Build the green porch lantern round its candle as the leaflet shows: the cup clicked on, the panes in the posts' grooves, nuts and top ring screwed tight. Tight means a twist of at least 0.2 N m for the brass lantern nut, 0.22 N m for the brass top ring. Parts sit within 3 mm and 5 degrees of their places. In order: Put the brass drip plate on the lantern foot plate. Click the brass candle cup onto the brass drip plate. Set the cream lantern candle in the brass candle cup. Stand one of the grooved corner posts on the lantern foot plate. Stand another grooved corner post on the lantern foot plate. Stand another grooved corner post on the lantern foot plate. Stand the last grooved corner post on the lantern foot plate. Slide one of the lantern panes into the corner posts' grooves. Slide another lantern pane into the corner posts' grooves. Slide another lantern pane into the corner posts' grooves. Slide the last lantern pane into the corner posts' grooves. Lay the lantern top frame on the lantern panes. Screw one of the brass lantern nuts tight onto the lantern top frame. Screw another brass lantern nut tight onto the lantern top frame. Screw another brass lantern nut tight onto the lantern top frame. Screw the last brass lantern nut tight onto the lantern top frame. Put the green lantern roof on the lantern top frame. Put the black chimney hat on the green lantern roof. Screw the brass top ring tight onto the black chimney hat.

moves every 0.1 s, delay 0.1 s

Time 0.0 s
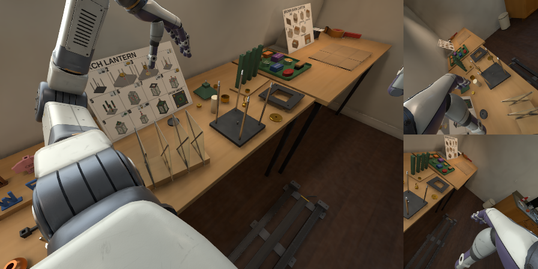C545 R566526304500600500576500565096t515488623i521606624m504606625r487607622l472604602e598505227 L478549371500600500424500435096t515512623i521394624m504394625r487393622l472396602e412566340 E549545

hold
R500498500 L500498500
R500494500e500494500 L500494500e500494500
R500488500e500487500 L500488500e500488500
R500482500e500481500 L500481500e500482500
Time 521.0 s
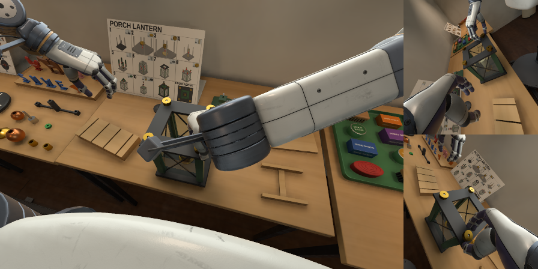C555 R498592304500600501474499597034t515523624i524571625m507572625r490541565l479539559e584526299 L426586346500600500400500499044t515483624i524423625m506424625r490460566l479461559e365550278 E514555

Rt500508500i499493500m499492500
R501500500t500511500i499489500m499489500
Rt500503500i500497500m500498500
Rt501509497i500499499m500499498r500500499l500500499
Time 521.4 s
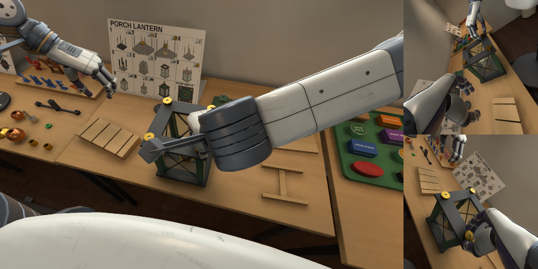C555 R498591304500600501474499596020t515528625i524564625m506564625r490540566l479539559e585526299 L426586346500600500400500499044t515483624i524423625m506424625r490460566l479461559e365550279 E514555

Rt502520493i499495498m500495497r500500497l500500498
Rt503531487i498488496m499488494l501500497
Rr500500497
Rt503531488i498486496m500489496r500500497l501501497
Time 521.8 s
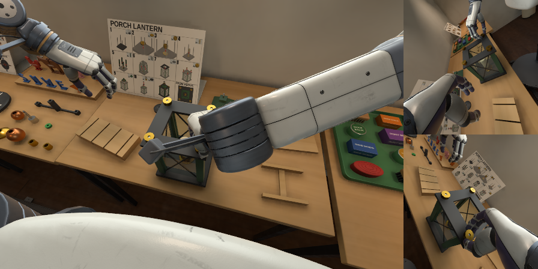C555 R498592304500600500474500596016t515531623i523563624m506562623r490540563l479539557e585526299 L426586346500600500400500499044t515483624i524423625m506424625r490460566l479461559e365550279 E514555

R499499503500502500500r500500497
R499499503500509500500r500500497l500500498
R499500502500516500500t504530487i498487495r500500497l500500498
R498500502500519500500t504529488l500500498
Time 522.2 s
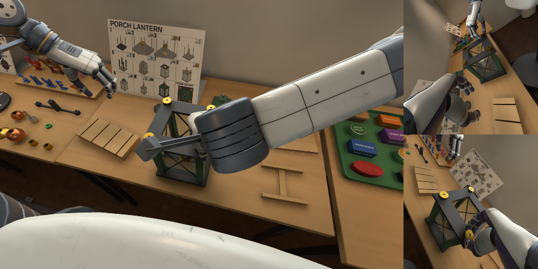C555 R498592304500600500481500598016t514531624i524563625m506562624r490540560l479540554e583526299 L426586346500600500400500499044t515483624i524423625m506424625r490460566l479461559e365550279 E514555

R498500502500520500500t505528489i498489496m499490496r500501498l500501498
R499500503500520500500t507528489e477495504
R499500503500520500500t509527489l500501499
R499500503500520500500t511526490i498491497m500490496r499501499l500501499
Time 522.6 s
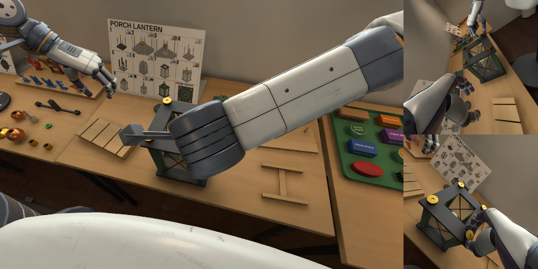C555 R498592304500600500512500599015t509531623i524561624m506562624r491541558l479541552e573524302 L426586346500600500400500499044t515483624i524423625m506424625r490460566l479461559e365550279 E514555

R499500503500520500500
R499500503500520500500t513525490i498492497r499501499l500501499
R499500502500519500500t515525491m499490496r500501499
R499500502500514500500t516524491i498493498r500502499
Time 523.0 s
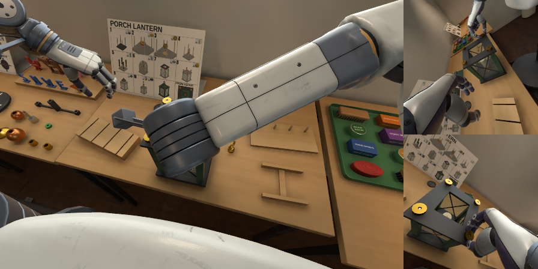C555 R498592304499600500535500594015t507532623i524560624m507563624r490541557l478542551e567525303 L426586346500600500400500499044t515483624i524423625m506424625r490460566l479461559e365550279 E514555

R499500502500510499500t518525491
R499499502500508500500
R498499503500508500500t519524491
R498500503500507500500
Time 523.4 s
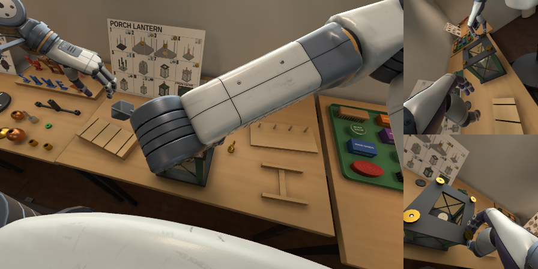C555 R498592304500600500548500588014t507532623i524562625m506561624r490543556l478542551e563525304 L426586346500600500400500499044t515483624i524423625m506424625r490460566l479461559e365550279 E514555

R498500503501507500500t520522492i498492497m500493497
hold
Rt519521492
hold
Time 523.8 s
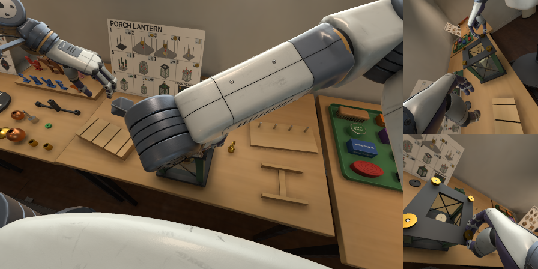C555 R498592304500600500552500585014t507532623i524562624m506561624r490543556l478542551e562525304 L426586346500600500400500499044t515483624i524423625m506424625r490460566l479461559e365550279 E514555

hold
R499500501500500500500
hold
Ri497490496
hold
R500500500500500500500
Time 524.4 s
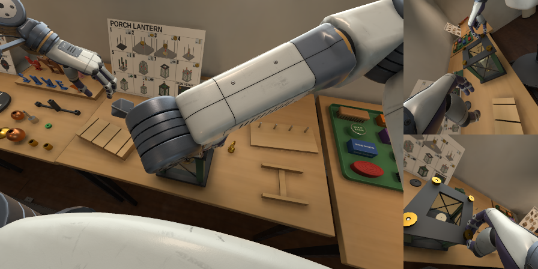C555 R498592303500600500551500586014t508533623i524562624m506561624r490543556l478542551e562525304 L426586346500600500400500499044t515483624i524423625m506424625r490460566l479461559e365550279 E514555

hold
R499500501
hold
Rt515520493i498487496m499498499
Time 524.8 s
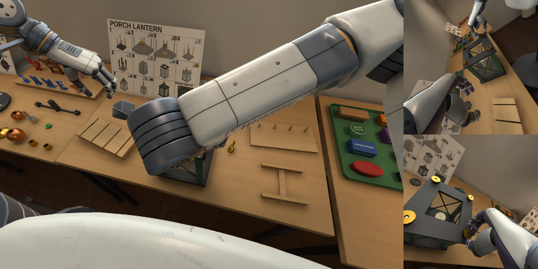C555 R499592303501600500551499586013t512533623i523564625m506558622r490543556l478542551e562525304 L426586346500600500400500499044t515483624i524423625m506424625r490460566l479461559e365550279 E514555

Rt512519494
Rt507509498i499494499m500499500
Rt500499500i500500499m501500500
Rt501498500i500502500m501502500
Rt502496500i500504500m500504500
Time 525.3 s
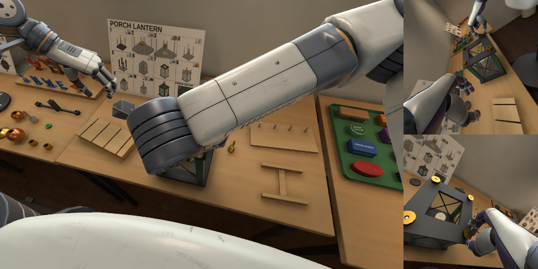C555 R499592303501600500551499586014t510532623i523565625m506558623r490543556l478542551e562525304 L426586346500600500400500499044t515483624i524423625m506424625r490460566l479461559e365550279 E514555

Rt504489501i500511501m500513501r500498502l500499502
Rt505488501i500509501m500515502r500499504l500499503
Rt504490501i500504501m500514502r500497504l501498506
Rt502496500m500505501r500499506l500499504
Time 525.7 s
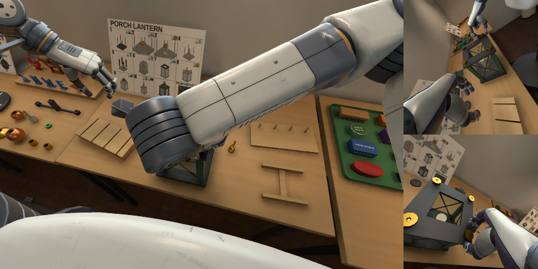C555 R498592303500600500551500586038t514520624i523575626m506572624r490542559l478541553e562525304 L426586346500600500400500499044t515483624i524423625m506424625r490460566l479461559e365550278 E514555

Rt501500500i500499500r500499503
Rt500501500m500498500r500500502l500500502
Rr500500502
hold
Rr500500502l501500502
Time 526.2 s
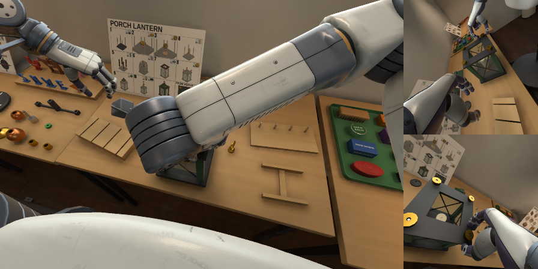C555 R498592303500600500551500586040t515519624i523574626m506574625r490540564l478540557e562525304 L426586346500600500400500499044t515483624i524423625m506424625r490460566l479461559e365550278 E514555

Rr500500502
hold
Rt500498500i501502499m500502500l500499501
hold
R500498500i500502500
R499492502500502501500
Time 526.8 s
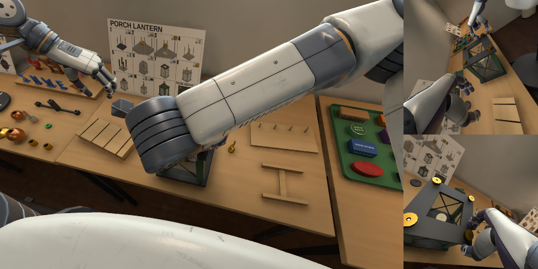C555 R498592303500600500551500586043t515518624i524575625m506576625r490540566l478539560e562525304 L426586346500600500400500499044t515483624i524423625m506424625r490460566l479461559e365550278 E514555

R498486503e500484494
R498482503e499473490
R502482505t500496500i500504500m500504500e503471488
R511484522500499500500e517472486
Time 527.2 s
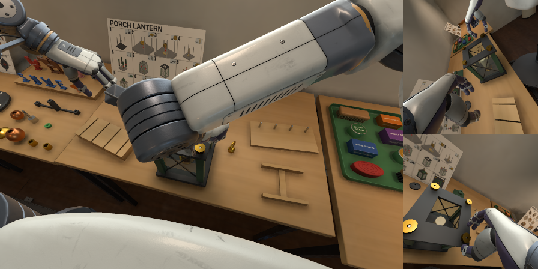C555 R498585305500600501553500585045t515517624i523577625m506577625r490540566l478539560e563516300 L426586346500600500400500499044t515483624i524423625m506424625r490460566l479461559e365550278 E514555

R521488540500498500500e529480486
R526490550500496500500e535492489
R526494552500495500500e533503493
R522499554500495500500e529516500
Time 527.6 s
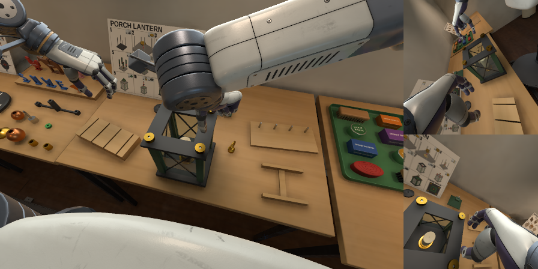C555 R506581321500600500549500587051t515514624i523580625m506580625r490540566l478539560e572511296 L426586346500600500400500499044t515483624i524423625m506424625r490460566l479461559e365550278 E514555

R519505554500496500500
R516512555501495500500
R512518554501495500500
R509523552501495500500
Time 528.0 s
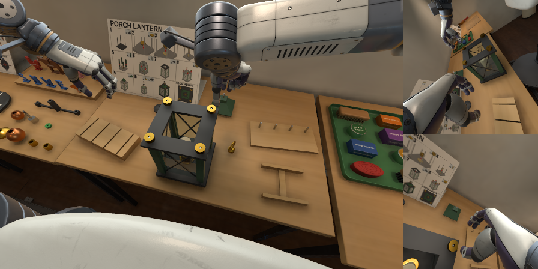C555 R514585346500600500542500591051t515514624i523580625m506580625r490540566l478539560e582521298 L426586346500600500400500499044t515483624i524423625m506424625r490460566l479461559e365550278 E514555

R508527551501495500500e496522509
R507529550501495500500e493522509
R507530549501495500500e491525510
R508531549501495500500e490527510
